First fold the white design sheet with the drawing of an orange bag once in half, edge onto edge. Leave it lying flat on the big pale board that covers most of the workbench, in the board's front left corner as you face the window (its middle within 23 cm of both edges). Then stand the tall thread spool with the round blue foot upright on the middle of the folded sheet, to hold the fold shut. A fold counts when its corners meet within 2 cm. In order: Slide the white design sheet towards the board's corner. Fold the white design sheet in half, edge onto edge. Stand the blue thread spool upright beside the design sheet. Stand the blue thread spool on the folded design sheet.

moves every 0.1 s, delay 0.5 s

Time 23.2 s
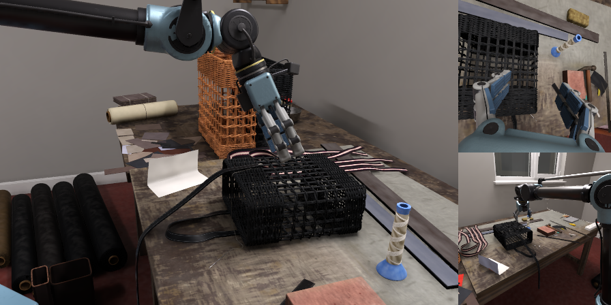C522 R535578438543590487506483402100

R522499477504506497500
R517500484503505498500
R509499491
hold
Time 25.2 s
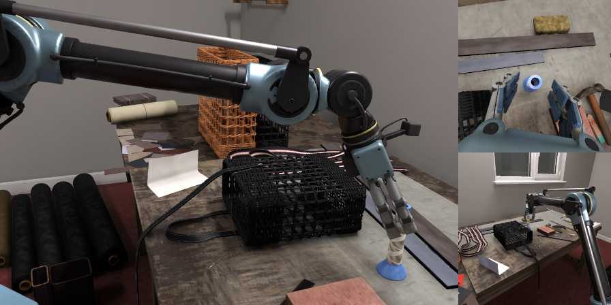C522 R582599409546589492483500402070

hold
hold
R499499500500500499460
R499499500500500499460
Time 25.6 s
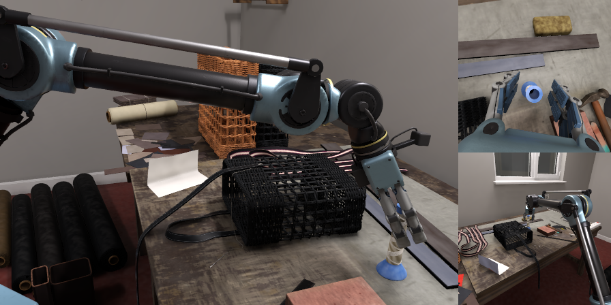C522 R586603409546589492483500401070

R499498500500500500460
R499498501499500500460
R499498501499500500473
R499499501500500500500
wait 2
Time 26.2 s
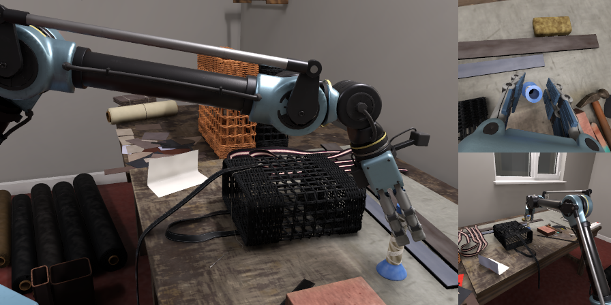C522 R586603409546588492483500401027

hold
R498481502
R497463503
R495448503
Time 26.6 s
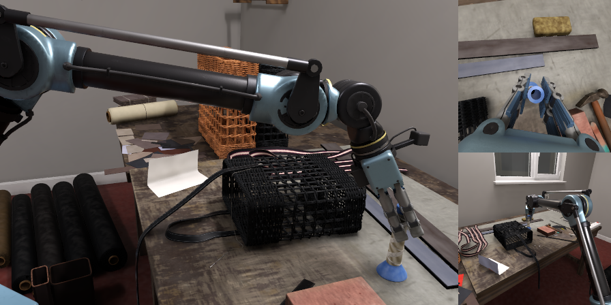C522 R586603409546588492483500401024

R496445503
R495440504
R494441505
R489443509
R482449515
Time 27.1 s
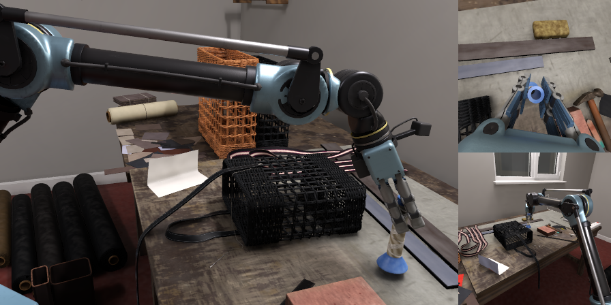C522 R586594409546589492483500402024

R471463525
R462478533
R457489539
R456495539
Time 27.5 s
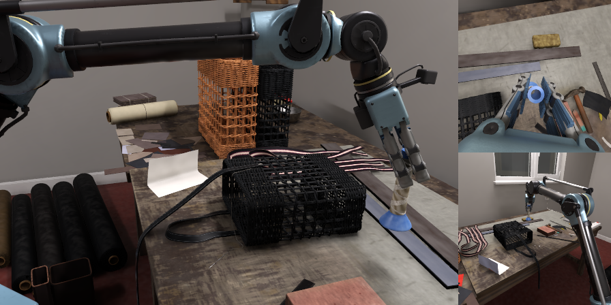C522 R584573410546589492483500402024

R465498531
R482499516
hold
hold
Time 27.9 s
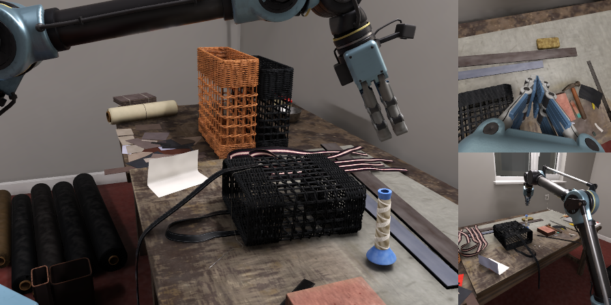C522 R574558419546588492483500401000

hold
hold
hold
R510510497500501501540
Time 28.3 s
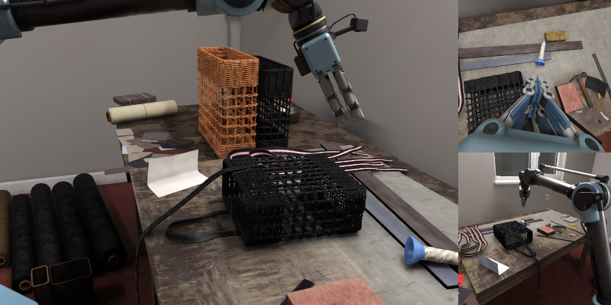C522 R560557431547588492483500402000

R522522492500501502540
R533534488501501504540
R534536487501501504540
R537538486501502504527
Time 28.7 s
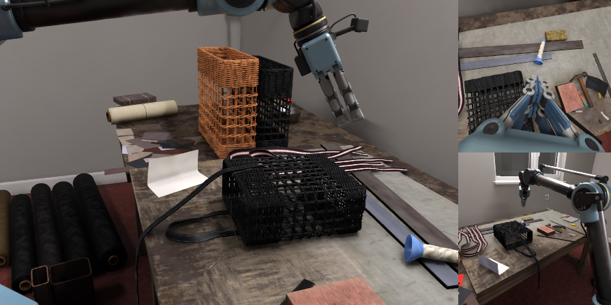C522 R561557431546588492483500402000

R537537488501502504500
R537538487501502505500
R536538487501502505500
R533534488501501504500
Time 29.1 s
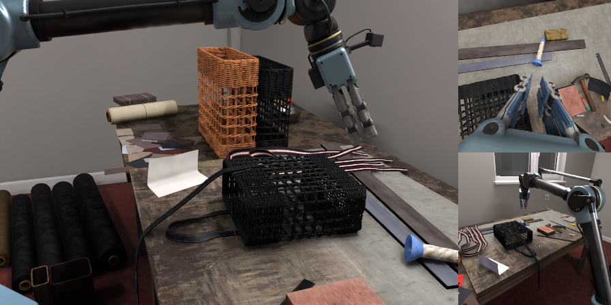C522 R568565428544590492482500402033

R530530490501501503500
R524525491500501502500
R519521492500501502500
R513514495
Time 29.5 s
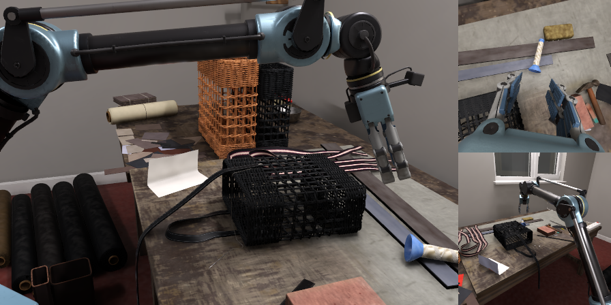C522 R584581423537592492479500402060

R510510497500501501500
R504503500
R501501500
hold
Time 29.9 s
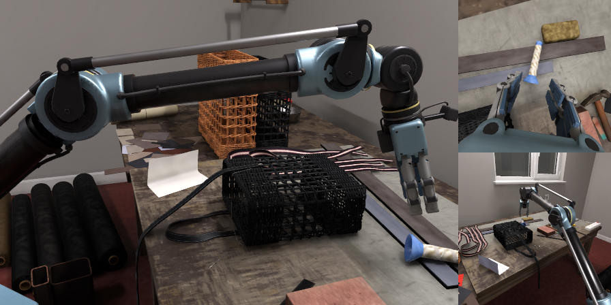C522 R597594418532594493477500403060

hold
R505510501
R511523501
R515532500
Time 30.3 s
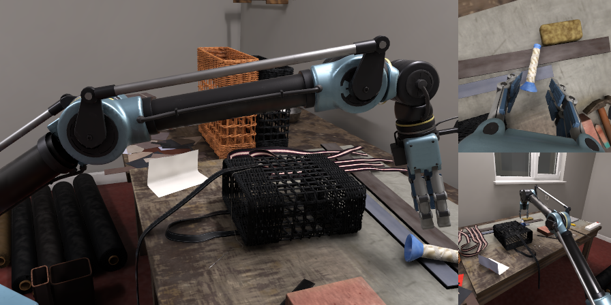C522 R602599417530595493476500403060

R513531500
R511529499
R509525499
R506519499
